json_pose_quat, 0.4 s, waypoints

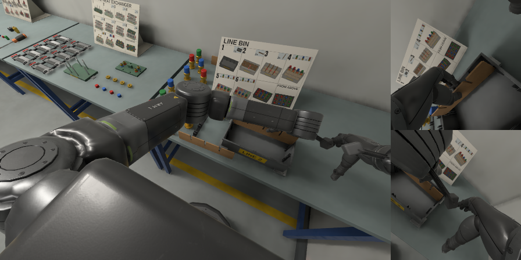R 423 -249 1030, 0 0 -100, 99 16 0, 96, tips 15 -12 123, 21 106 124, 4 106 125, -13 107 122, -28 104 102. L 513 -67 956, 4 31 -95, -100 4 -3, 0, tips 16 -39 125, 24 -55 125, 7 -54 126, -10 -42 59, -22 -40 54. Base. Head 28 56. Camera 55 30 1475, 49 26 -83, 47 -88 0
{"right": {"position": [0.423, -0.249, 1.030], "rotation": [0.000, 0.650, 0.760, -0.002], "gripper": 0.096, "thumb": [0.015, -0.012, 0.123], "index": [0.021, 0.106, 0.124], "middle": [0.004, 0.106, 0.125], "ring": [-0.013, 0.107, 0.122], "little": [-0.028, 0.104, 0.102]}, "left": {"position": [0.513, -0.067, 0.956], "rotation": [0.121, -0.687, 0.709, 0.098], "gripper": 0.000, "thumb": [0.016, -0.039, 0.125], "index": [0.024, -0.055, 0.125], "middle": [0.007, -0.054, 0.126], "ring": [-0.010, -0.042, 0.059], "little": [-0.022, -0.040, 0.054]}, "base": [0.000, 0.000, 0.000], "head": [0.488, 0.976]}

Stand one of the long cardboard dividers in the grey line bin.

{"left": {"position": [0.513, -0.067, 0.950], "rotation": [0.122, -0.687, 0.709, 0.097], "thumb": [0.017, -0.047, 0.123], "index": [0.023, -0.052, 0.125], "middle": [0.006, -0.050, 0.124], "ring": [-0.011, -0.042, 0.058], "little": [-0.021, -0.040, 0.054]}}
